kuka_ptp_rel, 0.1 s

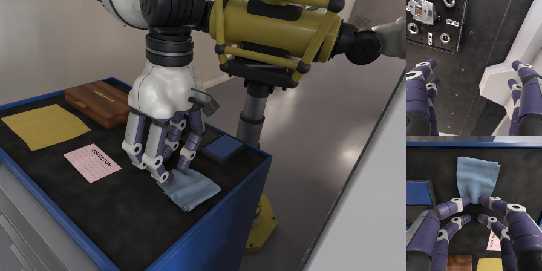R joints 104 8 -96 62 105 -93 67, 824 -31 24, 0 1 -100, 97 -24 0, 20, tips 29 -23 234, 29 23 234, -29 22 234, -29 -23 234. L joints 2 114 2 87 -66 95 -91, 517 868 134, 0 0 -100, 0 -100 0, 202, tips 29 117 235, 29 -117 234, -29 -117 234, -29 117 234. Torso joints 548. Camera 1250 206 417, -79 -29 -54, -40 91 10

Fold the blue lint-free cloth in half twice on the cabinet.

R: PTP_REL {A1 -0.01, A2 0.02, A3 0.01, A4 0.10, A5 -0.02, A6 0.03, A7 0.09}
R: GRIP(0.0)
R: SET_thumb({thumb_x 0.0, thumb_y 6.6, thumb_z -2.2})
R: SET_index({index_x 0.0, index_y -8.3, index_z -4.3})
R: SET_middle({middle_x 0.0, middle_y -8.4, middle_z -4.2})
R: SET_ring({ring_x 0.0, ring_y 9.4, ring_z -4.2})
L: PTP_REL {A1 0.07, A2 0.00, A3 -0.02, A4 0.04, A5 0.00, A6 0.02, A7 0.02}
